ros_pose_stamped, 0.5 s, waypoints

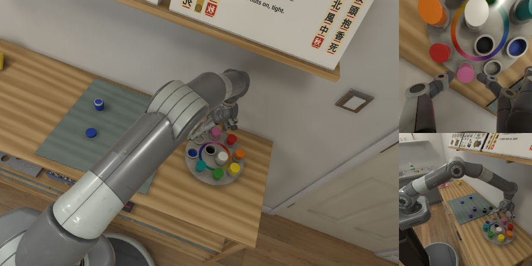R 721 -253 77, 0 -3 -100, -57 82 -3, 52, tips 0 -39 175, 30 124 157, 0 36 178, -30 121 160. Base. Camera 85 -201 926, 57 1 -82, 29 -94 19
pose: {position: {x: 0.7211, y: -0.2532, z: 0.0768}, orientation: {x: 0.296, y: -0.955, z: 0.017, w: 0.003}}
gripper: {position: 0.0515}
thumb: {thumb_x: 0.0000, thumb_y: -0.0386, thumb_z: 0.1754}
index: {index_x: 0.0303, index_y: 0.1244, index_z: 0.1569}
middle: {middle_x: 0.0000, middle_y: 0.0362, middle_z: 0.1779}
ring: {ring_x: -0.0303, ring_y: 0.1213, ring_z: 0.1600}
base: {forward: 0.0000, left: 0.0000, turn_left: 0.000}

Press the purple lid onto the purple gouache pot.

pose: {position: {x: 0.6854, y: -0.2167, z: 0.1113}, orientation: {x: 0.268, y: -0.963, z: 0.016, w: 0.002}}
gripper: {position: 0.0521}
thumb: {thumb_x: 0.0000, thumb_y: -0.0382, thumb_z: 0.1754}
index: {index_x: 0.0303, index_y: 0.1245, index_z: 0.1568}
middle: {middle_x: 0.0000, middle_y: 0.0361, middle_z: 0.1778}
ring: {ring_x: -0.0303, ring_y: 0.1256, ring_z: 0.1558}
